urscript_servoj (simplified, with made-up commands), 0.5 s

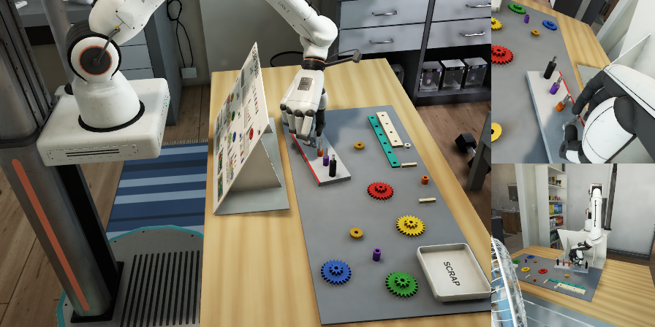R joints -18 49 91 -56 85 135, 595 29 46, 9 -10 -99, -52 -86 4, 10, tips 24 44 155, 25 89 157, 9 61 104, -14 57 93, -30 55 84. Torso joints 586. Base. Camera 427 -1044 842, -2 78 -63, 100 -3 -7
servoj([-0.3095, 0.8578, 1.5796, -0.9791, 1.4786, 2.3640])
rq_move(236)
set_thumb([0.024, 0.044, 0.155])
set_index([0.025, 0.089, 0.157])
set_middle([0.009, 0.061, 0.104])
set_ring([-0.014, 0.057, 0.093])
set_little([-0.030, 0.055, 0.084])
set_torso([0.586])
set_base([0.000, 0.000, 0.0000])

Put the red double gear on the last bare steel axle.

servoj([-0.1998, 0.7705, 1.4971, -1.0455, 1.6030, 2.0989])
rq_move(235)
set_index([0.025, 0.090, 0.156])
set_middle([0.009, 0.062, 0.105])
set_base([0.000, 0.000, 0.0002])
